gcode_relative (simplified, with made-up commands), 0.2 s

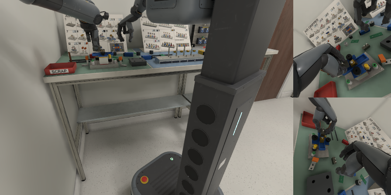R 509 -28 987, 0 0 -100, 88 47 0, 36, tips 17 20 124, 26 73 125, 6 73 125, -13 40 66. L 536 142 958, 6 -6 -100, -91 40 -8, 14, tips 17 -32 123, 25 -61 125, 6 -62 124, -14 -42 56. Base. Camera -278 454 1104, 68 -55 -48, -63 -78 1

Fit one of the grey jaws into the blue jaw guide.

T1 G91 G1 X0.0 Y0.0 Z0.0 A0.0 B0.0 C0.0 S36.6
T2 G91 G1 X1.4 Y-0.3 Z-4.9 A-1.9 B-3.0 C-1.2 S0.2
